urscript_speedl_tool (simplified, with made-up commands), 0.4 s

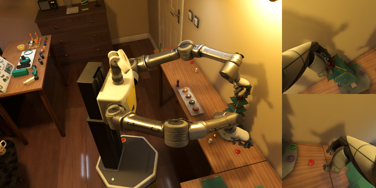R 478 1084 712, 10 99 2, 91 -8 -40, 44, tips 14 21 134, 26 81 135, 7 81 135, -11 44 71. L 515 930 928, 0 100 0, -98 0 -21, 19, tips 16 -32 134, 26 -67 135, 6 -67 135, -11 -46 60. Base. Camera 1995, -5 68 73, 100 8 0

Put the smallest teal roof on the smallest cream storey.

right: speedl(in_tool([0.000, 0.000, 0.000, 0.00, 0.00, 0.00]), a=5)
right: rq_move(147)
right: set_thumb([0.000, 0.000, 0.000])
right: set_index([0.000, 0.000, 0.000])
right: set_middle([0.000, 0.000, 0.000])
right: set_ring([0.000, 0.000, 0.000])
left: speedl(in_tool([-0.001, -0.007, 0.018, 0.02, -0.03, 0.00]), a=5)
left: rq_move(245)
left: set_thumb([-0.003, 0.001, -0.001])
left: set_index([0.000, 0.000, 0.000])
left: set_middle([0.001, 0.002, -0.002])
left: set_ring([0.000, 0.000, 0.000])
set_base([0.000, 0.000, 0.000])
